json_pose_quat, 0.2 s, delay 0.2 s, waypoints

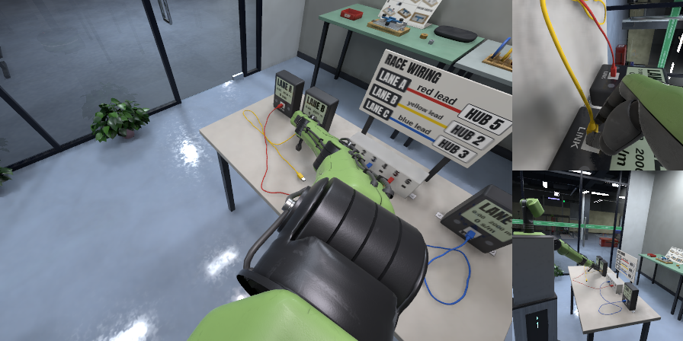R 358 -818 59, -20 -77 -60, 97 -26 1, 2, tips 16 34 124, 16 57 126, 7 45 63, -10 43 56. Base. Head -54 52. Camera 94 -61 698, 36 -50 -78, -81 -58 0
{"arm": {"position": [0.358, -0.818, 0.059], "rotation": [0.273, 0.711, 0.544, -0.352], "gripper": 0.002, "thumb": [0.016, 0.034, 0.124], "index": [0.016, 0.057, 0.126], "middle": [0.007, 0.045, 0.063], "ring": [-0.010, 0.043, 0.056]}, "base": [0.000, 0.000, 0.000], "head": [-0.948, 0.901]}

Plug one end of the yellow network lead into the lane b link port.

{"arm": {"position": [0.352, -0.833, 0.059], "rotation": [0.270, 0.711, 0.545, -0.353], "gripper": 0.000, "thumb": [0.019, 0.061, 0.113], "index": [0.021, 0.030, 0.112], "middle": [0.007, 0.044, 0.063]}, "base": [0.000, 0.000, 0.001]}
